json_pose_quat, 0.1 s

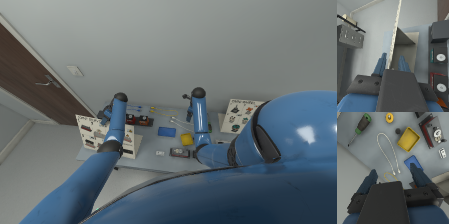R 459 -350 1030, 0 0 -100, -56 83 0, 94. L 617 224 1052, -3 70 -71, 73 -47 -50, 36. Base. Head -22 56. Camera 96 -26 1758, 51 -20 -83, -37 -93 0
{"right": {"position": [0.459, -0.350, 1.030], "rotation": [0.000, -0.291, 0.957, 0.000], "gripper": 0.094}, "left": {"position": [0.617, 0.224, 1.052], "rotation": [0.356, -0.847, -0.371, -0.137], "gripper": 0.036}, "base": [0.000, 0.000, 0.000], "head": [-0.376, 0.985]}

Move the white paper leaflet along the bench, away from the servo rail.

{"left": {"gripper": 0.000}}
